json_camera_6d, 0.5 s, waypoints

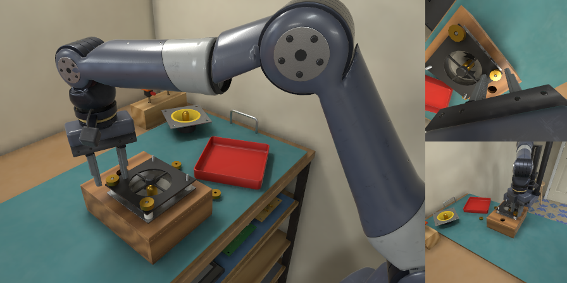R -199 66 613, 1 85 53, -89 25 -39, 40. Camera 511, 0 -85 -53
{"arm": {"position": [-0.199, 0.066, 0.613], "rotation": [0.463, 0.464, -0.755, -0.886, 0.247, -0.391], "gripper": 0.040}}

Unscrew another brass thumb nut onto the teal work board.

{"arm": {"position": [-0.198, 0.072, 0.617], "rotation": [0.463, 0.463, -0.756, -0.886, 0.248, -0.391], "gripper": 0.000}}
